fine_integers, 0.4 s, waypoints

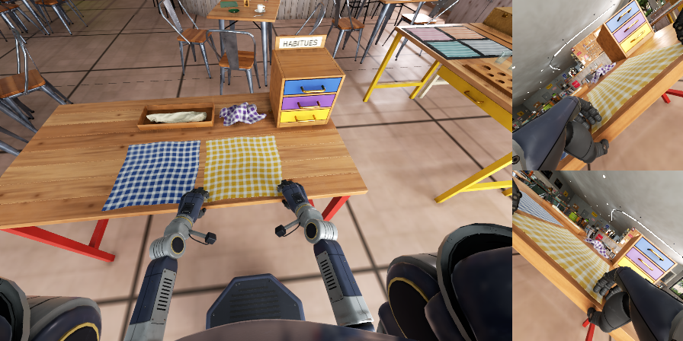R 439 -145 1, 44 9 -89, 87 19 45, 32, tips 16 28 123, 21 73 125, 4 75 125, -13 70 121, -28 72 109. L 437 157 1, 44 -10 -89, -87 18 -45, 36, tips 15 -24 124, 21 -74 125, 4 -77 125, -13 -72 122, -27 -74 110. Base. Head -6 54. Camera 102 -7 662, 58 -6 -81, -10 -100 0
43904,-14533,87,17599,21785,5195,3154,1564,2765,12342,2092,7303,12531,394,7535,12459,-1256,6986,12149,-2754,7210,10948,43747,15695,73,-17675,21752,-5234,3633,1528,-2406,12390,2090,-7414,12521,415,-7663,12507,-1258,-7226,12187,-2735,-7436,10962,0,0,0,-979,9493

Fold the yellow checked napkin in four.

43289,-14357,-631,16924,20933,6511,2337,1546,3051,12374,2095,6660,12439,393,7090,12415,-1255,6694,12149,-2759,6891,10949,43063,15624,-452,-16998,20898,-6519,3343,1508,-2373,12400,2091,-7009,12536,414,-7178,12514,-1258,-6932,12186,-2736,-7236,10963,-3,-9,0,-973,9493
